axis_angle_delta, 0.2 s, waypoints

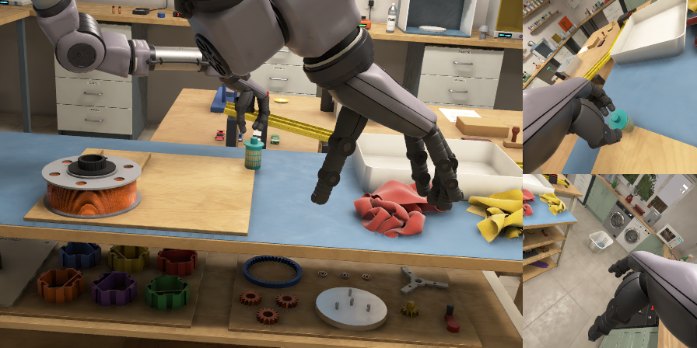R 487 -386 321, 0 0 -100, 100 0 0, 96, tips 15 -12 123, 26 105 124, 5 106 125, -16 106 122, -40 102 103. L 569 518 120, 0 -2 -100, -85 -53 1, 34, tips 15 -22 124, 23 -71 125, 5 -71 125, -11 -41 66, -27 -37 60. Base. Camera 218 -948 557, 24 91 -35, 97 -23 6

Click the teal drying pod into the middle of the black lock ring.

right position: 0.0 0.0 0.0; rotation: 0.98 0.14 0.16 0.1
left position: 1.4 0.7 -0.7; rotation: 0.09 -0.01 1.00 10.9; gripper: 3.4; thumb: 0.0 0.0 0.0; index: 0.0 0.0 0.0; middle: 0.0 0.0 0.0; ring: 0.0 0.0 0.0; little: 0.0 0.0 0.0
base: 0.0 0.0 0.0
